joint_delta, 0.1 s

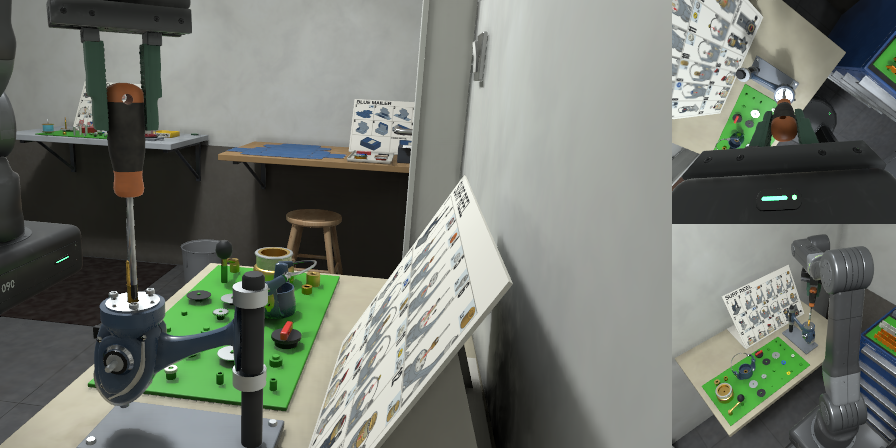R joints 27 29 74 -1 75 26, 487 -291 333, 2 -3 -100, -79 -61 0, 31. Torso joints 471. Base. Camera 747 -768 373, -13 96 -25, 99 15 5

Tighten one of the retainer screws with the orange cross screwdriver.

R504501497511502198470 B500500500
